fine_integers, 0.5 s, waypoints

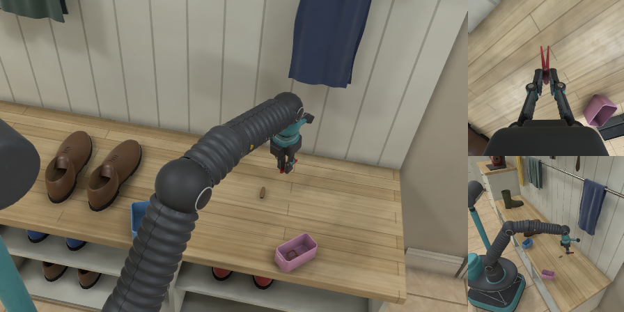R 675 223 98, 17 4 -98, 25 -97 0, 12. Camera -8 -450 1072, 42 57 -71, 83 -56 5
67491,22309,9811,-30845,-3975,-2742,1211

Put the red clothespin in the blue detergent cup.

48940,25292,11477,-29115,-9994,-2583,624
